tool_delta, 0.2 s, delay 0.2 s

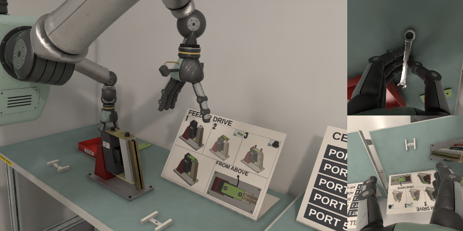R 46 232 855, 0 100 0, -71 0 70, 126, tips 0 -75 145, 23 74 147, 0 74 147, -23 74 147. L -301 580 1536, 0 100 1, 90 0 44, 7, tips 0 14 145, 23 -12 147, 0 -11 147, -23 -12 147. Base. Camera 598, 2 28 96, 100 -6 0

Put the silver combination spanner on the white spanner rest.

R500500500500500500500 L525486502500500489499t500500500i500500499m500500499r500501500 B500500500
